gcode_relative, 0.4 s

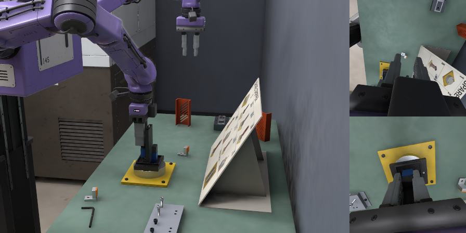R 394 4 115, -1 0 -100, -13 99 0, 23. L 461 336 331, -1 0 -100, 99 12 -1, 28. Base. Camera 838 -1147 593, -27 91 -31, 96 28 0

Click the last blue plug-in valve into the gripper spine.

T1 G91 G1 X0.6 Y0.1 Z-11.1 A0.0 B0.0 C0.0 S0.0
